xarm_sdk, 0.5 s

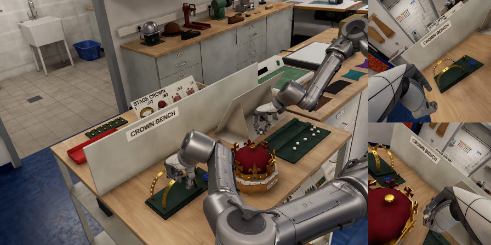R 617 -73 1037, 2 1 -100, 98 18 2, 2, tips 17 41 134, 27 63 136, 7 56 134, -11 46 60. L 569 425 1101, 0 0 -100, -100 0 0, 16, tips 15 -28 134, 17 -73 135, 7 -47 80, -11 -44 71. Base. Camera -81 898 1797, 68 -53 -50, -66 -74 -11
right.set_servo_cartesian([617.1, -72.6, 1036.5, 178.8, -0.6, 100.5])
right.set_gripper_position(18)
right.move_thumb(17.0, 41.4, 134.0)
right.move_index(26.6, 63.5, 136.3)
right.move_middle(6.6, 56.1, 133.6)
right.move_ring(-10.7, 46.2, 60.3)
left.set_servo_cartesian([568.5, 425.0, 1100.7, 179.9, 0.2, -89.8])
left.set_gripper_position(132)
left.move_thumb(14.9, -27.8, 133.7)
left.move_index(16.6, -73.1, 135.0)
left.move_middle(6.9, -47.0, 80.4)
left.move_ring(-10.9, -43.6, 71.4)
base.move(0.0, 0.0, 0.0)

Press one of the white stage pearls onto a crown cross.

right.set_servo_cartesian([668.7, 22.9, 1048.9, 177.3, -1.2, 103.6])
right.set_gripper_position(0)
right.move_thumb(17.1, 56.0, 129.0)
right.move_index(23.1, 48.4, 130.4)
right.move_middle(6.7, 55.4, 134.1)
right.move_ring(-10.6, 45.7, 60.4)
left.set_servo_cartesian([568.5, 425.1, 1100.5, 179.9, 0.1, -89.8])
left.set_gripper_position(131)
left.move_thumb(15.0, -27.5, 133.7)
left.move_index(16.4, -73.3, 135.0)
left.move_middle(7.0, -47.2, 79.7)
left.move_ring(-10.9, -43.6, 70.7)
